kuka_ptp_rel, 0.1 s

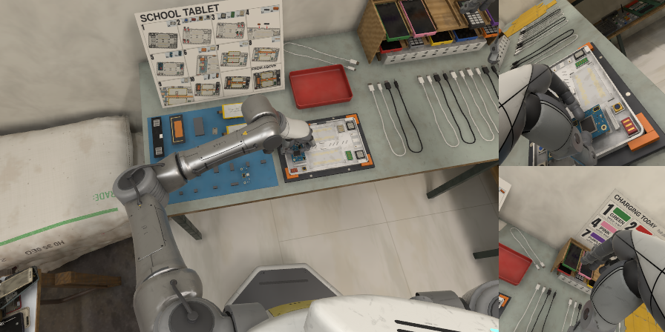R joints 83 81 -42 96 -95 92 -146, 592 -325 465, 0 0 -100, 100 0 0, 104, tips 9 -10 133, 25 112 135, 7 113 135, -11 113 131. L joints 51 34 -59 105 75 -61 -10, 553 -25 32, -13 -4 -99, -14 99 -2, 9, tips 17 -33 122, 19 -67 124, 7 -48 72, -11 -45 64. Torso joints 731. Base. Camera 159 132 956, 36 -1 -93, -6 -100 -1

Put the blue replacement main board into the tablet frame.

L: PTP_REL {A1 -0.10, A2 -0.07, A3 -0.08, A4 -0.03, A5 -0.15, A6 0.07, A7 0.00}
L: GRIP(0.0)
L: SET_middle({middle_x 0.0, middle_y 0.0, middle_z 0.9})
